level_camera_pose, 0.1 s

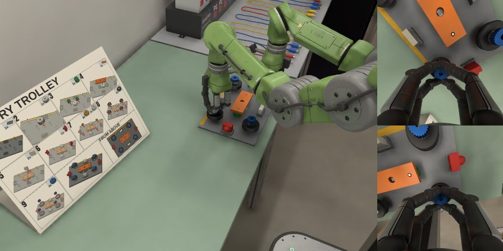R 273 732 946, 0 100 0, 63 0 78, 0, tips 19 -5 144, 18 7 144, -18 7 146, -18 -4 145. L 88 732 842, 0 100 0, 46 -1 -89, 0, tips 20 5 144, 18 -2 145, -18 -2 144, -18 5 146. Base. Camera 785, 0 69 72, 100 0 0
R568683486500600500563500578000t500500500i500500500m500500500r500500500 L522683461500600500546499411000t500500500i500500500m500500500r500500500 B500500500

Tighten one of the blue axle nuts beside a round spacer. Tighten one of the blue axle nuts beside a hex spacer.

R569683486500600500593500536000t499508496i500486493m500482491r500516492 L522683461500600500496500400000t499491496i500516491m500514492r500481490
